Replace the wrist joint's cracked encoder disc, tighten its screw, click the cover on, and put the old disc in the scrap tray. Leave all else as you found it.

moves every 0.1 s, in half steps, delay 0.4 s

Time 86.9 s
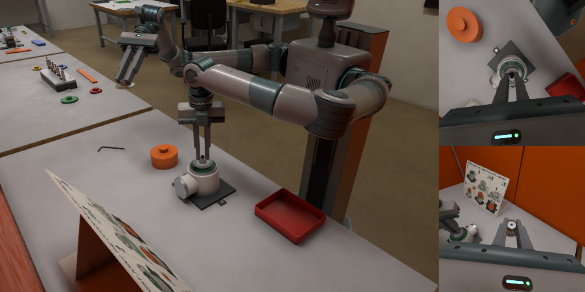C531 R426584483475556421405500530021e459605596 L487635455500600500598500519015e563578419

L502498502500350500500
L502498502500350500500
L502498502500350500500
L504498500500348500500
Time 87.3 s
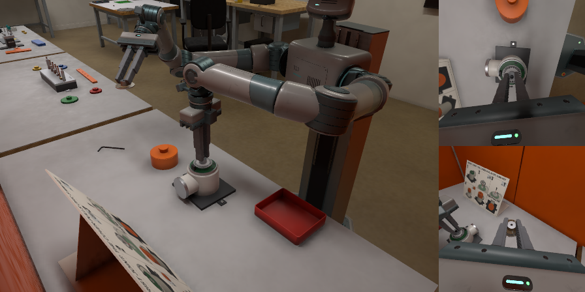C531 R426584483475556421405500530021e459605596 L487635455500600501552499585015e564576419

L502498502500348500500e504476506
L502498502500350500500
L502498500500350500500
L502496500500350500500
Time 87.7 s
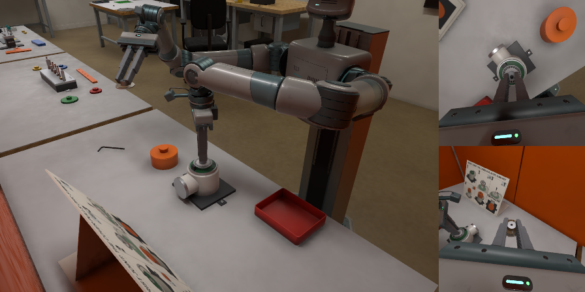C531 R426584483475556421405500530021e459605596 L487635455500600501473499596015e564573419

L504498500502350500500
L502498500502350500500
L502498500500350500500
L502498502500356500500e496474514
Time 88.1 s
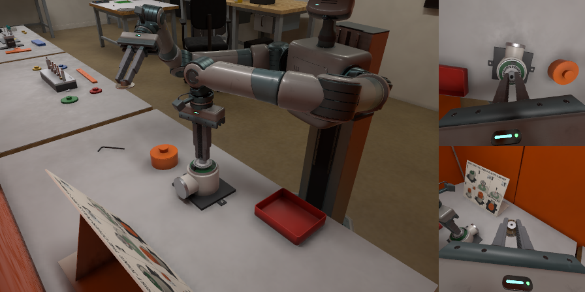C531 R426584483475556421405500530021e459604596 L487635455499600500411499545015e565569420

L502498502500394500500
hold
hold
hold
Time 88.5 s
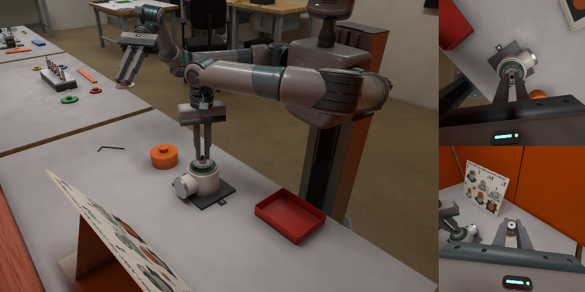C531 R426584483475556421405500530021e459604596 L487635455499600500407499465015e566565421

hold
hold
L502496500500546500484
L502496500500592500500
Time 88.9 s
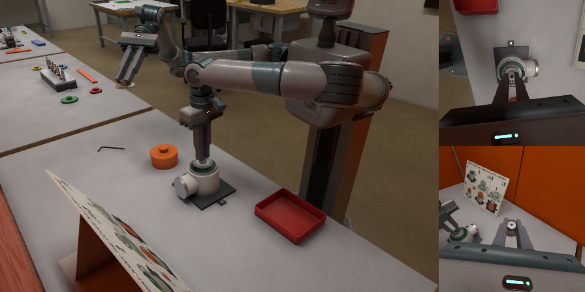C531 R426584483475556421405500530021e459605596 L487635455499600500432499427015e566562422

L502496500500628500500
L502496500500642500500
L502496500500648502500
L502496500500650502500e494524494
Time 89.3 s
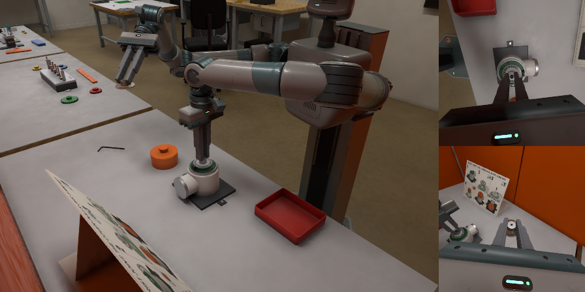C531 R426584483475556421405500530021e459605596 L487635455499600500425499434009e566562422

L502496500498650502500
L502496500498650502500
L502496500500650502500
L502496500500650502500
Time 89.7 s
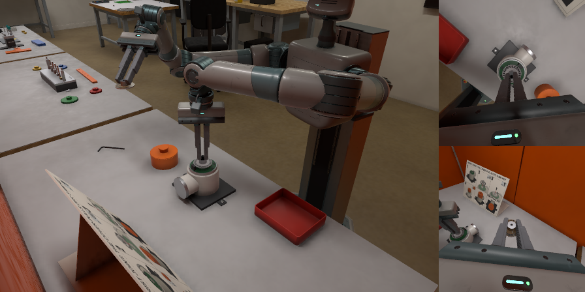C531 R426584483475556421405500530021e459605596 L487635455500600501400500506009e565567420

L502496500500650502500
L502496500500650502500
L502496500500650502500
L502496500500650502500e492520500
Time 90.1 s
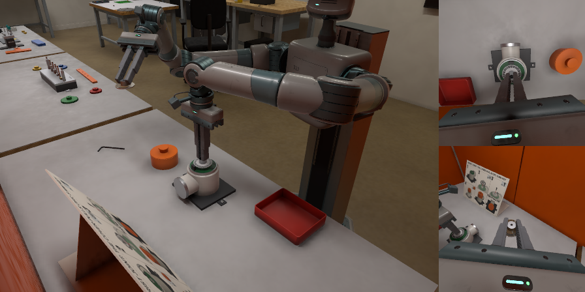C531 R426584483475556421405500530021e459604596 L487635455500600500429500570009e565570420

L502496500498650502500
L502496500498650502500
L502496500498652500500
L502496500498652500500
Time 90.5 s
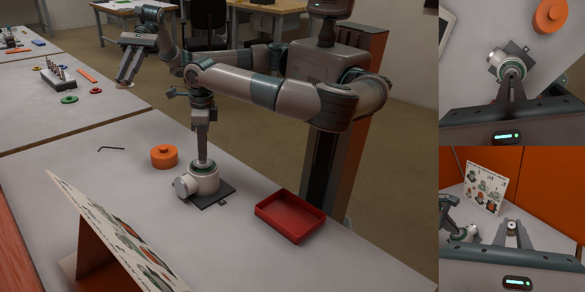C531 R426584483475556421405500530021e459604596 L487635455500600501503499600009e564574419

L502496502498650500500e492514502
L502494502500650500500
L502494500500650500500
L502494500500650500500
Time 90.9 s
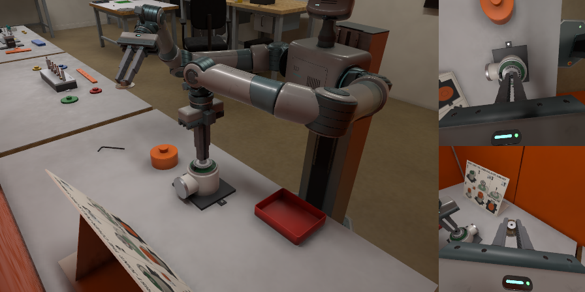C531 R426584483475556421405500530021e459605596 L487635455500600500582500557009e564577418

L502494500500650502500
L502494500500650502500
L502494500498652502500e494512502
L502494500498652502500
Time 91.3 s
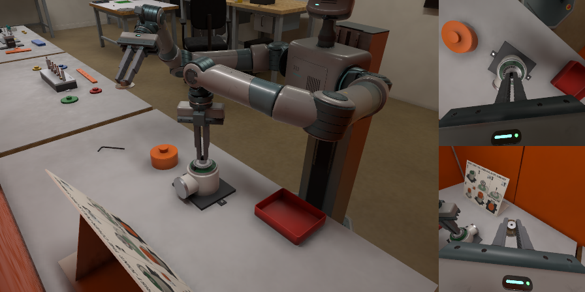C531 R426584483475556421405500530021e459604596 L487635455500600500598500478009e563579418

L502494500498650502500
L502494500498642500500
L502494500498604500500
L502494500498554500515
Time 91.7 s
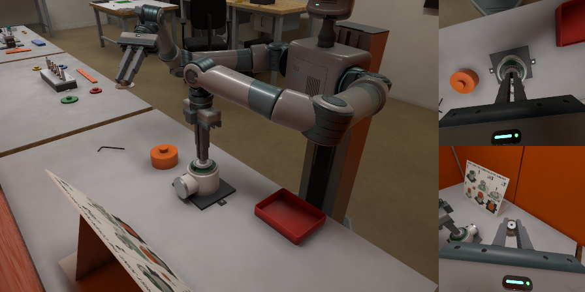C531 R426584483475556421405500530021e459604596 L487635455500600500550500413009e562582418

L502494500500480500507
L504498502500418500500e500490502
L504500502500378500500
L504500502500358500500
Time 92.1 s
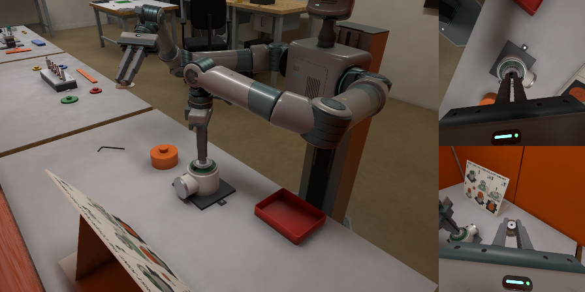C531 R426584483475556421405500530021e459605596 L487635455500600500482500402011e562584418

L502500502500352500500
L502498500502350500500
L502498500502350500500
L502498500502350500500e502486502
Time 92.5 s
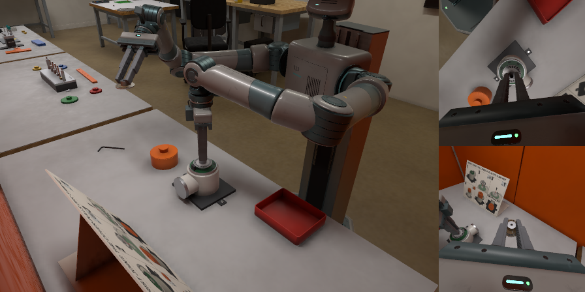C531 R426584483475556421405500530021e459604596 L487634455500600500513500401016e562583418

L502498502500350500500
L502498502500350500500
L502498502500350500500
L502498500502350500500
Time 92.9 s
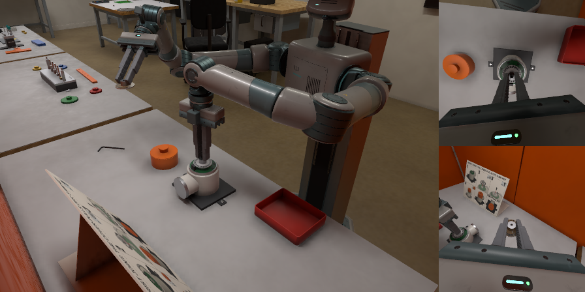C531 R426584483475556421405500530021e459605596 L487634455500600500586500450016e563581418

L502498500502350500500
L502498500502348500500
L502498502500348500500e502482504
L502498502500350500500
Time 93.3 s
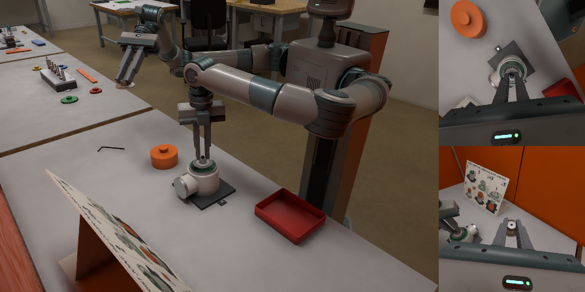C531 R426584483475556421405500530021e459605596 L487634455500600500596500529016e563578419

L502498502500350500500
L502496502500350500500
L502498502500350500500
L502498500500350500500
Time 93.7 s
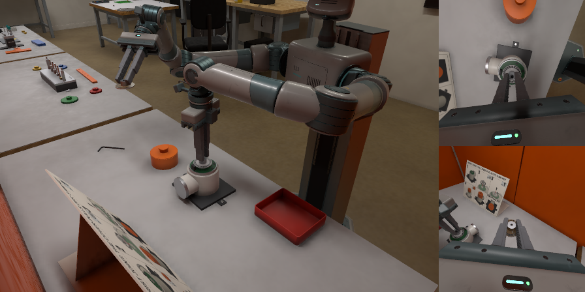C531 R426584483475556421405500530021e459605596 L487634455500600501543499590016e564576419

L502498500500350500500e502478506
L502498500502350500500
L504498500502348500500
L502496500500348500500
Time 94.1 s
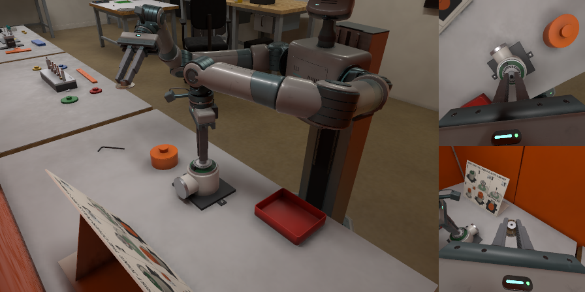C531 R426584483475556421405500530021e459605596 L487634455500600500463500593016e564573419

L502498502500350500500
L502498502500350500500e498474512
L502498502500350500500
L504498500502356500500
